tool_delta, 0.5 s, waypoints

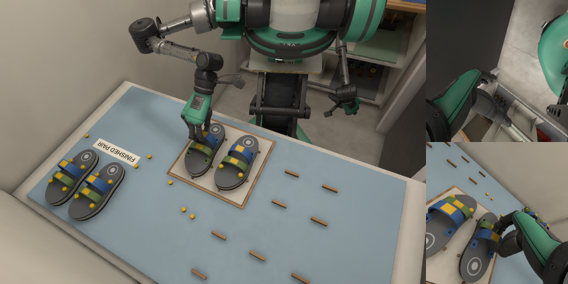R -98 652 497, -2 100 -1, -49 -2 -87, 21, tips 15 29 124, 24 65 126, 6 65 125, -10 43 56, -22 42 51. L 494 943 837, -5 61 79, -72 -57 39, 96, tips 15 12 123, 21 -106 124, 4 -106 125, -13 -107 122, -28 -104 102. Base. Camera 1596, -8 81 58, 99 10 0

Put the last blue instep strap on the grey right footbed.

R502499506500501500486t501513496i499494498m500494498r500500500l500500500 L500500500501501501500 B500500500
